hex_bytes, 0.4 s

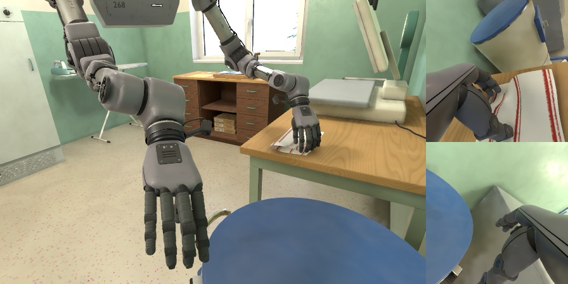R -51 263 287, -2 97 -25, 33 -23 -92, 96, tips 15 -12 123, 26 105 124, 5 106 125, -16 106 122, -40 102 103. L 300 361 819, 3 100 -1, -4 1 100, 63, tips 15 -8 125, 24 -84 126, 5 -88 125, -14 -83 122, -36 -83 110. Base. Camera 1136, -2 38 92, 100 4 0

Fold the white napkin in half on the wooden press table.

8008008008008008000008008008008008008008008008008008008008008008007FE7E17FF7EB7C47F70E47F58EB7EC81272280080073A8017F27298097D07427C6800800800
